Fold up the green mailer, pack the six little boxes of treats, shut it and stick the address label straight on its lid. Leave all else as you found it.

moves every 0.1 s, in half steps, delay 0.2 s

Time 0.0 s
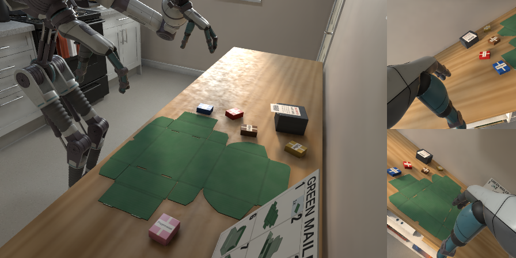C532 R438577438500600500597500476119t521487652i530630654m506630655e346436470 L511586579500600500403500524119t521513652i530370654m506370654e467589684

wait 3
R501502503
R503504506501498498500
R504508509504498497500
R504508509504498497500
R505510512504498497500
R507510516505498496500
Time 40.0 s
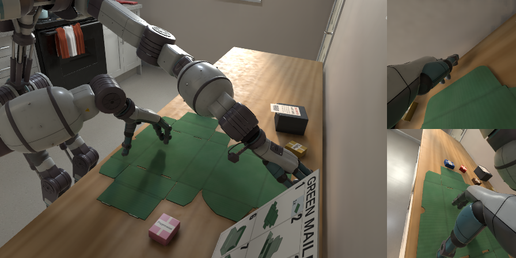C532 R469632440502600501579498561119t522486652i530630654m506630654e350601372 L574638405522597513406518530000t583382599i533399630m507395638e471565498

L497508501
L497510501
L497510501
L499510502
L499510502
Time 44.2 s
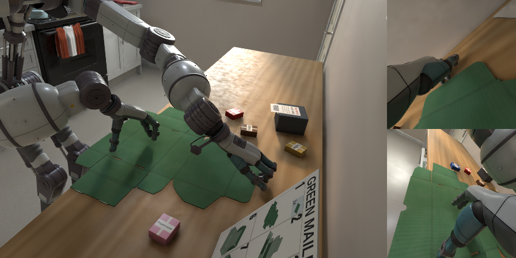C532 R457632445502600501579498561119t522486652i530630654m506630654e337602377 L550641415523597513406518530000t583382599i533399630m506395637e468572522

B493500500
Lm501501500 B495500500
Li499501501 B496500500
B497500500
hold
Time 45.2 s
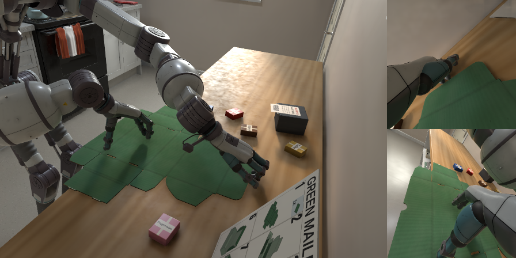C532 R450632447501600502579498561119t522486652i530630654m506630654e329601381 L544641417523597513406518530000t583382599i533400630m507394637e460571525

hold
hold
Lm500499500
Li500499500
Lm500497502
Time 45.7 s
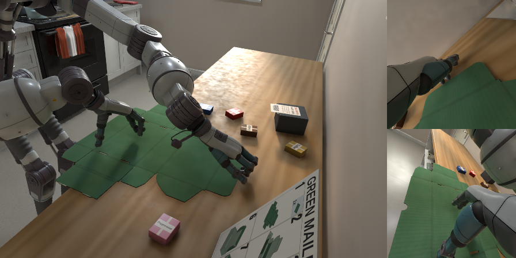C532 R446632449502600501579498561119t522486652i530630654m506630654e327602382 L539641419523597513406518530000t583382599i533400630m507397636e457572526

Lm500498501
hold
hold
hold
R500504500 L502494501498504508500
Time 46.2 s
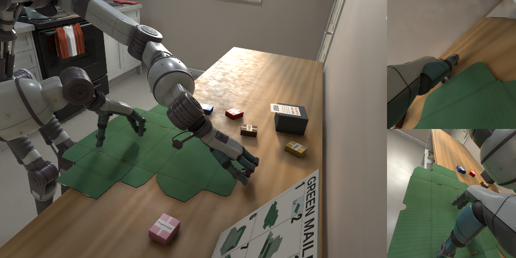C532 R446632449502600501579498561119t522486652i530630654m506630654e327601382 L539641419523597513406518530000t583382599i533399630m507395637e457572526

R500508500 L506488501496510516500
R500510500 L511486501494512519500
R502510501 L510488503493512521500m500501500
R500510500 L510488503493512521500
R499510502 L508488502492510518500
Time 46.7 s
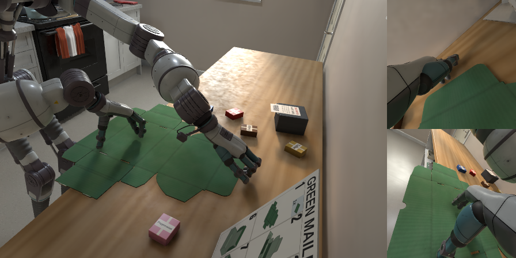C532 R446634449502600501579498561119t522486652i530630654m506630654e326602382 L540639419511599508407507537000t583382599i533399630m507394637e459570528

R497506501497500496500 L504494502496506511500
R496506503497500494500 L502498501
R497506501498500492500
R497504501498500492500t500501500
R497504501496500491500 L500502500
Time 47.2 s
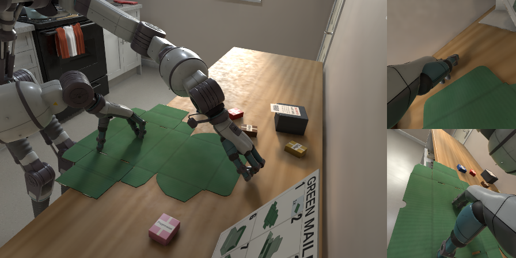C532 R445634450505600500579496561119t521486652i530630654m505630654e324602382 L540637420502600505409500541000t583382599i533399630m507395638e460569529

R497506501496500491500
hold
R498504499
Rt501502501m501500501
hold
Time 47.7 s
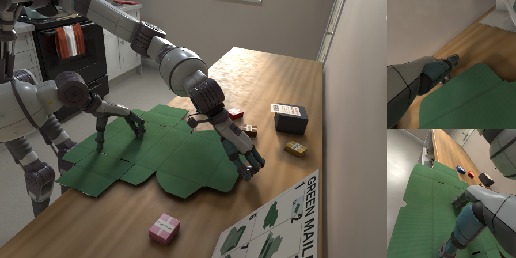C532 R445634450511599497579493561119t521485651i530630654m506630654e322603382 L540637420502600505409500541000t583382599i533399630m507395638e460569529

hold
Rt501502500
hold
Rm500500499 L501500498
hold
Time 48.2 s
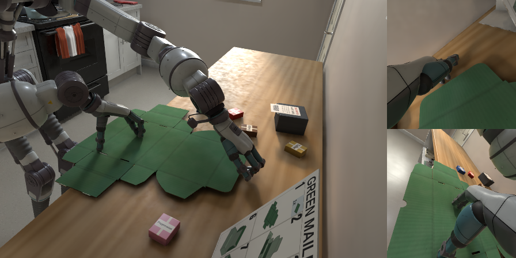C532 R445634450511599497579494561119t521486651i530630654m506631655e322603382 L540637420502600505409500541000t583382599i533399630m507395638e460569529

Rt501503501
Rt501504501
Rt502506501m499499500
hold
L500502500
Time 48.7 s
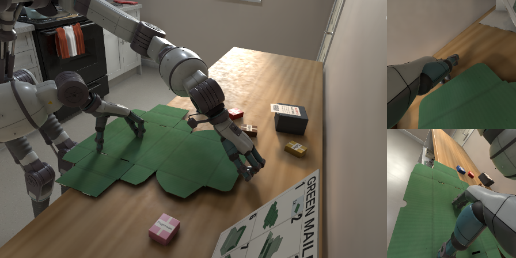C532 R445634450511599497579494561119t522488651i530630654m506631654e322603382 L540637420502600505409500541000t583382599i533399630m507395638e460569529

Rm500499501
Rm500499501
hold
hold
hold
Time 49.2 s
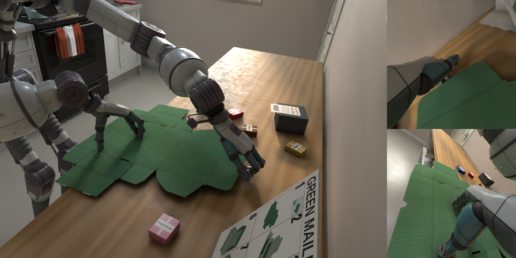C532 R445634450511599497579494561119t522489652i530630654m506630655e322603382 L540637420502600505409500541000t583382599i533399630m507395638e460569529

hold
hold
hold
hold
hold
Rt500503501
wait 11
Rm500500499 Lt507506499
Lt504504498
Lt508507499
Lt528523500
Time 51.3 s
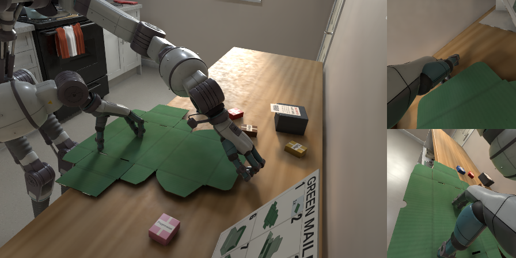C532 R445634450511599497579494561119t522489652i530630654m506630654e322603382 L540637420502600505409500541000t587386598i533399630m507395638e460569529

Rm500499501 Lt528523501
Lt526525499
Rt500502500 Lt522527496
Lt517523495
Lt514523495
